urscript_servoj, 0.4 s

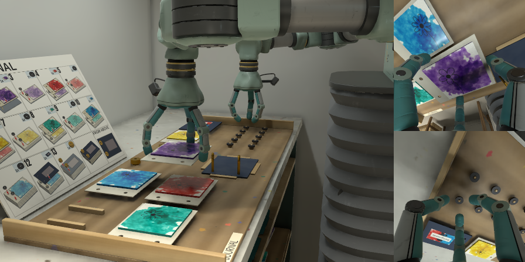R joints 77 63 -84 100 -129 103 94, 471 -390 52, 0 0 -100, 0 100 0, 41, tips 0 -29 146, 25 15 147, -25 15 147. L joints 90 31 -96 100 -124 103 -53, 503 139 86, 1 2 -100, 0 -100 -2, 113, tips 0 61 148, 58 -32 147, -58 -32 147. Torso joints 330. Base. Camera 201 937 325, 31 -92 -23, -95 -32 0
servoj([1.3498, 1.1049, -1.4681, 1.7420, -2.2490, 1.8020, 1.6437]) # right
rq_move(181) # right
set_thumb([0.000, -0.029, 0.146]) # right
set_index([0.025, 0.015, 0.147]) # right
set_middle([-0.025, 0.015, 0.147]) # right
servoj([1.5738, 0.5492, -1.6715, 1.7432, -2.1584, 1.7908, -0.9306]) # left
rq_move(53) # left
set_thumb([0.000, 0.061, 0.148]) # left
set_index([0.058, -0.032, 0.147]) # left
set_middle([-0.058, -0.032, 0.147]) # left
set_torso([0.330])
set_base([0.000, 0.000, 0.0000])

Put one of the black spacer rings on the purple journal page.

servoj([1.3468, 1.1045, -1.4678, 1.7416, -2.2493, 1.7986, 1.6453]) # right
rq_move(179) # right
servoj([1.5421, 0.3387, -1.6316, 1.8296, -2.1971, 1.8339, -0.6536]) # left
rq_move(79) # left
set_thumb([0.000, 0.060, 0.148]) # left
set_index([0.040, -0.030, 0.148]) # left
set_middle([-0.040, -0.029, 0.148]) # left
set_torso([0.331])
